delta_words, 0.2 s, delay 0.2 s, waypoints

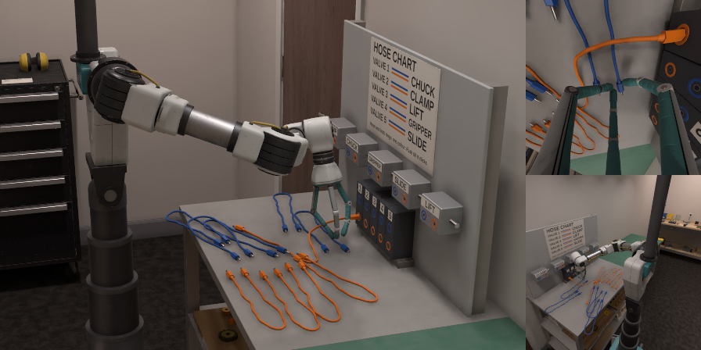R 207 983 2202, 17 96 -21, 91 -24 -34, 14, tips 0 -7 200, 23 13 200, -5 3 200. Base. Camera 1025, 0 34 94, 100 -1 0

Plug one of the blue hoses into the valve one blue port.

R right 8 down 26 away 6 cw 16 close 1t500501500i500500500m499500499 B500500500
